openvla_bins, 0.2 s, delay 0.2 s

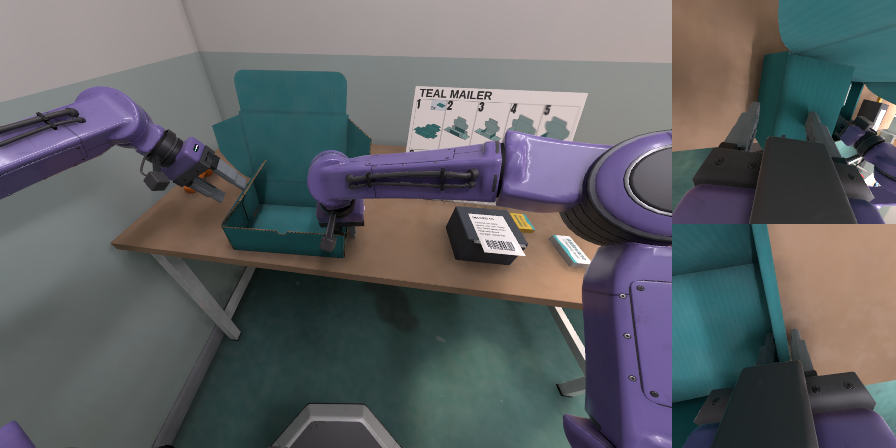R 26 19 555, 16 46 87, 99 -4 -16, 21. L -248 -81 520, 52 43 74, 85 -32 -41, 67. Base. Head 1 45. Camera 425, 0 -71 -70

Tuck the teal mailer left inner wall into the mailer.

128 128 128 128 128 128 50 135 130 134 128 126 135 180 128 128 128 128 128
